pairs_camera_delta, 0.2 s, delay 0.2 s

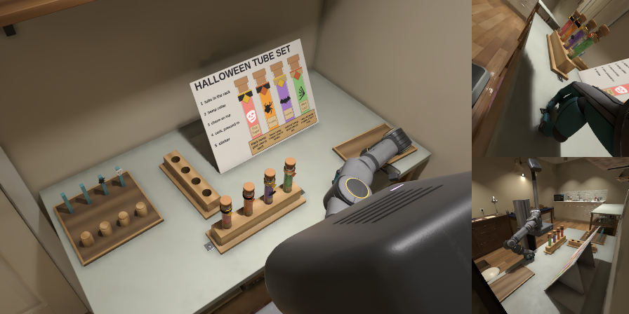R 328 94 1213, -7 68 73, -99 1 -11, 3, tips 14 26 91, 16 48 92, 5 37 57. Base. Camera 960, 0 -67 -74

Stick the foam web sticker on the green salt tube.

position x=+0 y=-5 z=-5 grip=-3 thumb thumb_x=+0 thumb_y=+3 thumb_z=-1 index index_x=+0 index_y=-2 index_z=-1 middle middle_x=+0 middle_y=+0 middle_z=+1 | base forward=+0 left=+0 turn_left=+0.0
